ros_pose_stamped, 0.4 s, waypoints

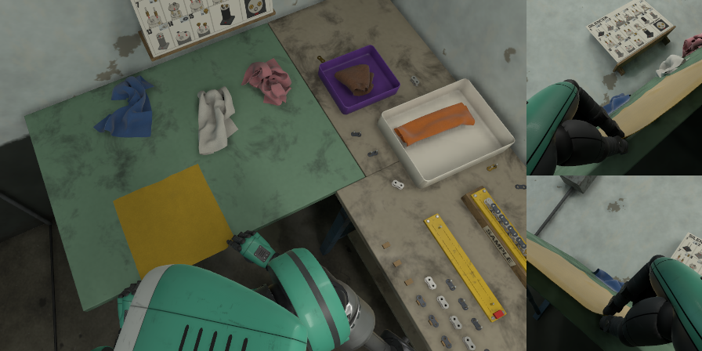R 293 -134 829, 68 39 -62, 54 31 78, 0, tips 15 39 125, 17 53 126, 7 45 63, -10 43 56, -22 42 51. L 294 132 830, 66 -38 -64, -56 32 -76, 0, tips 15 -41 126, 16 -55 126, 6 -45 63, -10 -42 56, -22 -41 51. Base. Camera -14 -92 2042, 35 -17 -92, -45 -89 0
right_pose: {position: {x: 0.2926, y: -0.1341, z: 0.8294}, orientation: {x: 0.452, y: 0.779, z: 0.376, w: 0.220}}
right_gripper: {position: 0.0000}
right_thumb: {thumb_x: 0.0154, thumb_y: 0.0395, thumb_z: 0.1252}
right_index: {index_x: 0.0173, index_y: 0.0527, index_z: 0.1260}
right_middle: {middle_x: 0.0066, middle_y: 0.0449, middle_z: 0.0627}
right_ring: {ring_x: -0.0098, ring_y: 0.0427, ring_z: 0.0559}
right_little: {little_x: -0.0218, little_y: 0.0418, little_z: 0.0510}
left_pose: {position: {x: 0.2938, y: 0.1320, z: 0.8296}, orientation: {x: -0.453, y: 0.786, z: -0.365, w: 0.211}}
left_gripper: {position: 0.0000}
left_thumb: {thumb_x: 0.0151, thumb_y: -0.0413, thumb_z: 0.1259}
left_index: {index_x: 0.0163, index_y: -0.0547, index_z: 0.1265}
left_middle: {middle_x: 0.0062, middle_y: -0.0447, middle_z: 0.0627}
left_ring: {ring_x: -0.0103, ring_y: -0.0420, ring_z: 0.0563}
left_little: {little_x: -0.0216, little_y: -0.0415, little_z: 0.0507}
base: {forward: 0.0000, left: 0.0000, turn_left: 0.000}

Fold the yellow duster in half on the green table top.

right_pose: {position: {x: 0.2931, y: -0.1332, z: 0.8293}, orientation: {x: 0.452, y: 0.779, z: 0.375, w: 0.220}}
right_thumb: {thumb_x: 0.0165, thumb_y: 0.0548, thumb_z: 0.1196}
right_index: {index_x: 0.0191, index_y: 0.0382, index_z: 0.1203}
right_middle: {middle_x: 0.0066, middle_y: 0.0446, middle_z: 0.0633}
right_ring: {ring_x: -0.0099, ring_y: 0.0432, ring_z: 0.0556}
right_little: {little_x: -0.0211, little_y: 0.0409, little_z: 0.0516}
left_pose: {position: {x: 0.2949, y: 0.1317, z: 0.8293}, orientation: {x: -0.453, y: 0.786, z: -0.364, w: 0.211}}
left_thumb: {thumb_x: 0.0159, thumb_y: -0.0578, thumb_z: 0.1207}
left_index: {index_x: 0.0187, index_y: -0.0387, index_z: 0.1208}
left_middle: {middle_x: 0.0062, middle_y: -0.0447, middle_z: 0.0626}
left_ring: {ring_x: -0.0107, ring_y: -0.0421, ring_z: 0.0561}
left_little: {little_x: -0.0209, little_y: -0.0407, little_z: 0.0513}
base: {forward: -0.0002, left: 0.0002, turn_left: 0.001}
